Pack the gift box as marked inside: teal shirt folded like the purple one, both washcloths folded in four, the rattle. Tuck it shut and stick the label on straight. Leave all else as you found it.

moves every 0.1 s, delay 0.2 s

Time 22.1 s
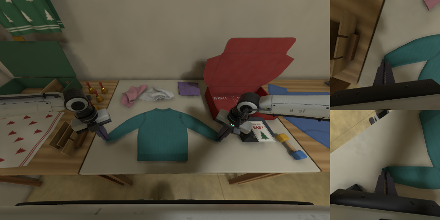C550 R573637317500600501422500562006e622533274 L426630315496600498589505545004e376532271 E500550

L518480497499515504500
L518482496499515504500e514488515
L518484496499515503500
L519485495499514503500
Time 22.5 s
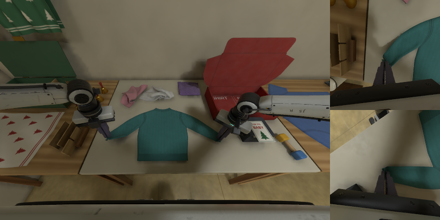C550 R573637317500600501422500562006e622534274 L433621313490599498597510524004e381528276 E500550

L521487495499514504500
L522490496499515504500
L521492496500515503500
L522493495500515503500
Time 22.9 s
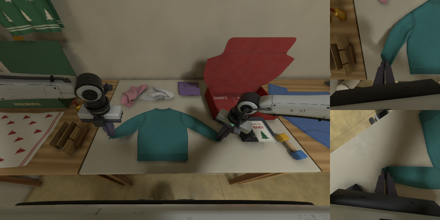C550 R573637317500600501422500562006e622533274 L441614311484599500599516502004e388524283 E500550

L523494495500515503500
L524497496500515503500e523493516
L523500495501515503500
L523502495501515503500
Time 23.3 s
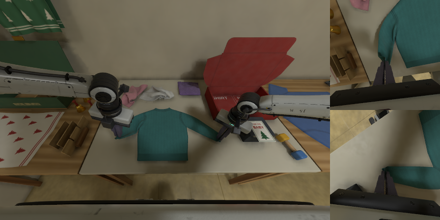C550 R573637317500600501422500562006e622533274 L451611309480598504596521480004e397521290 E500550

L523504495501515503500
L523506495502515503500
L522508495502515503500
L521510495502514503500
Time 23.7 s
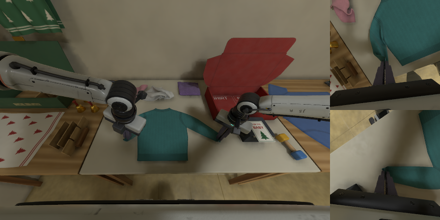C550 R573637317500600501422500562006e622533274 L461613306476597511587526459004e408521296 E500550

L520512495502514503500
L519514495502515503500
L519515496502515502500e527505507
L518517497502515502500
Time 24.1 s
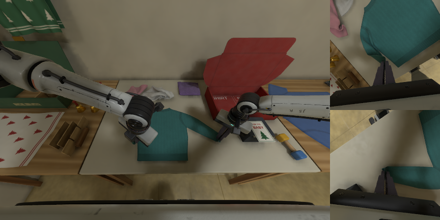C550 R573637317500600501422500562006e622533274 L470617304475595520575532442004e420524301 E500550

L516518497502515502500
L515519496503515502500
L514519497503515502500
L512519497503514501500
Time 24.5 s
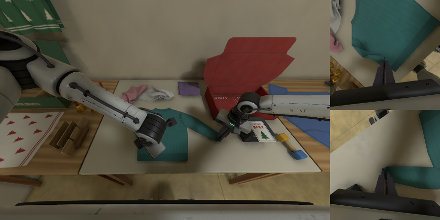C550 R573637317500600501422500562006e622533274 L478624302477593528559537428004e431528303 E500550

L509517498502512501500
L507514498502509501500
L505510500501507501500
L503505500
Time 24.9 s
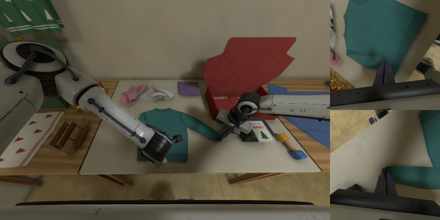C550 R573637317500600501422500562006e622533274 L482632301481591536543541419004e437532304 E500550

L501502500500501500500
hold
hold
L499500500500500500514
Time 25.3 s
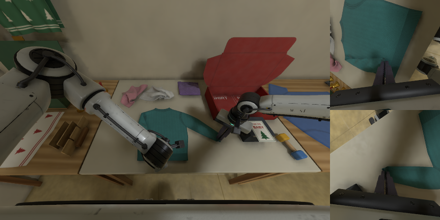C550 R573637317500600501422500562006e622533274 L484634301482591538539542418004e438533304 E500550

L500500500500500500510
hold
hold
hold
hold
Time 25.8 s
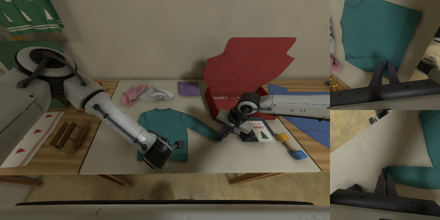C550 R573637317500600501422500562006e622533274 L484634301482591538539542418014e438533304 E500550

L500500500500500500514
hold
hold
hold
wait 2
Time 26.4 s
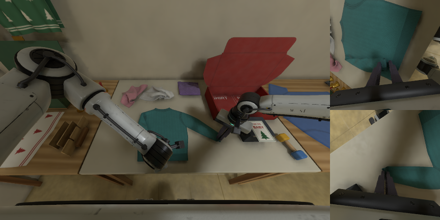C550 R573637317500600501422500562006e622533274 L484634301482591538539542418028e438533304 E500550

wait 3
L502491498499498500505
L504481495498495499500
L504476495497492497500e493486499
L501477497496490497500e488484499
L495481503495488497500
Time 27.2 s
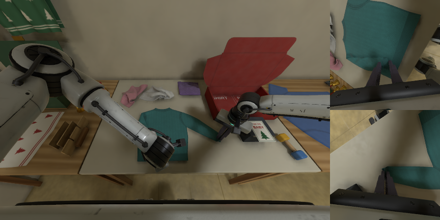C550 R573637317500600501422500562006e622533274 L485629299481592535543540419028e437529304 E500550

L489484509495487496500
L484487514496486496500
L479489518496486496500
L477490521496486496500
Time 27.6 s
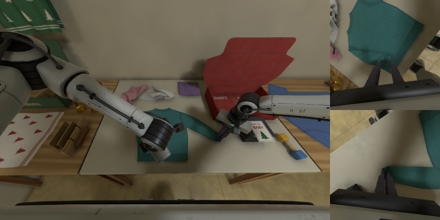C550 R573637317500600501422500562006e622533274 L482621301481595525560532426033e426525302 E500550

L476492523496486496503
L474495524496486497500
L473497525496486496500
L475498524497486496500
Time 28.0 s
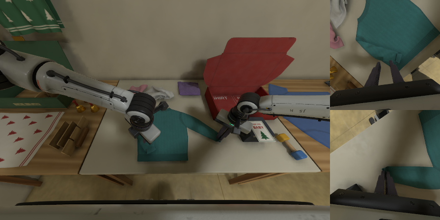C550 R573637317500600501422500562006e622533274 L471617310483597515576523440033e411524298 E500550

L477499523498486496500e481499490
L478500523498486496500
L478500524499486496500
L478500525499486496500
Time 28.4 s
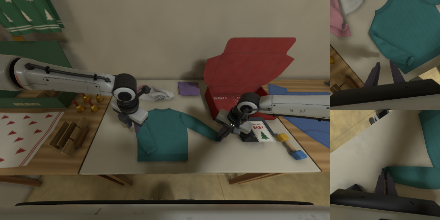C550 R573637317500600501422499562006e622533274 L460616321487599507589515457036e401525293 E500550

L478499526499486495505
L477500526499486495500
L476501526499486496500
L478501526499487496500
